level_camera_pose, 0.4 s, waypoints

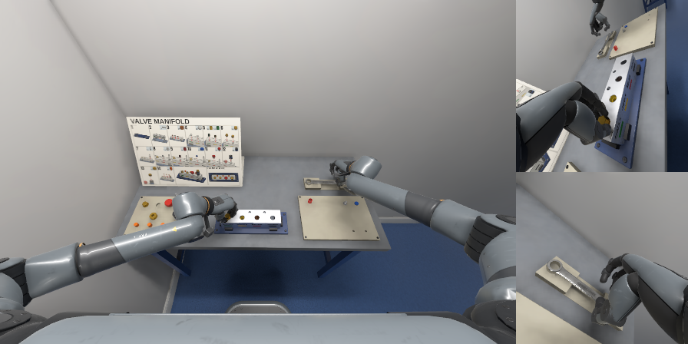R 351 690 513, 0 100 0, 0 0 100, 16, tips 18 24 107, 26 69 109, 6 44 75, -13 40 66. L -116 682 324, -1 100 1, -72 0 -69, 14, tips 17 -31 123, 25 -61 124, 6 -62 124, -14 -43 56. Base. Head 0 52. Camera 752, 0 78 62, 100 0 0
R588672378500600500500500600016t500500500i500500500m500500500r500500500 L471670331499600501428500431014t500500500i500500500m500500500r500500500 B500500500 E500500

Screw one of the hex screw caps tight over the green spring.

R588673378500600499500501600016 L471671331500600500402500480000t501489497i499503499m500504499
